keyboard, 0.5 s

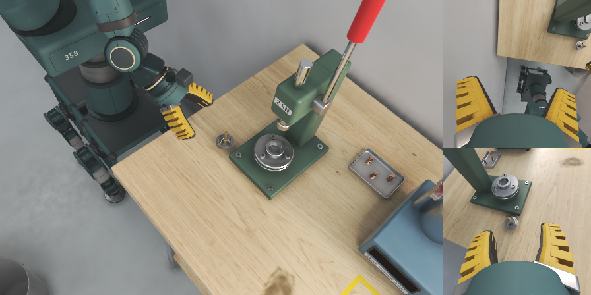R -12 622 444, 68 68 -27, -39 2 -92, 66. L 227 414 708, 0 100 0, -75 0 -66, 87. Camera 730, 5 86 51, 100 -6 0

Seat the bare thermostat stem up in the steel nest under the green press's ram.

R> d18 f17 w11 k2 q2 l3 x1
